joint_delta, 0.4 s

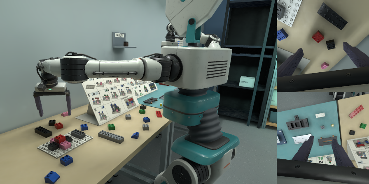R joints 124 50 -98 98 -66 105 -131, 430 -260 293, 0 0 -100, 0 100 0, 57. L joints 97 77 -101 80 100 -72 -29, 495 511 78, 23 -14 -96, 50 86 0, 124. Torso joints 301. Base. Camera -449 770 438, 73 -63 -25, -64 -76 4

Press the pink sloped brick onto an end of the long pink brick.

R501500500500501501500500 L506338443428413574969500 B500500500
